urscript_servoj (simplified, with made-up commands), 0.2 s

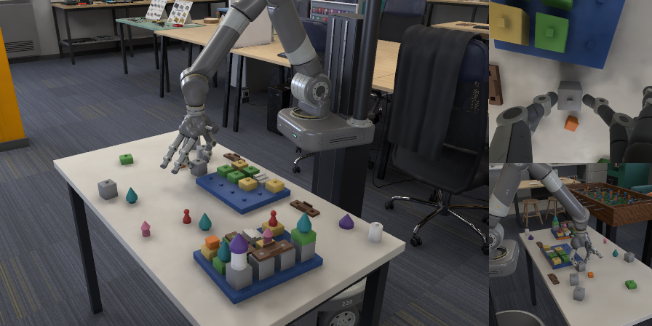R joints -5 21 -1 120 -11 45 -33, 514 34 53, 0 0 -100, 91 43 0, 45, tips 0 -36 176, 30 124 157, 0 33 178, -30 124 157. Torso joints 630. Base. Camera 854 1399 684, -32 -85 -42, -94 35 0
servoj([-0.0851, 0.3744, -0.0143, 2.0920, -0.1889, 0.7830, -0.5825])
rq_move(179)
set_thumb([0.000, -0.036, 0.176])
set_index([0.030, 0.124, 0.157])
set_middle([0.000, 0.033, 0.178])
set_ring([-0.030, 0.124, 0.157])
set_torso([0.630])
set_base([0.000, 0.000, 0.0000])

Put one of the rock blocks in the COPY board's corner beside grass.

rq_move(212)
set_thumb([0.000, -0.031, 0.175])
set_index([0.030, 0.124, 0.158])
set_middle([0.000, 0.028, 0.177])
set_ring([-0.030, 0.125, 0.157])
set_base([0.000, 0.000, -0.0001])
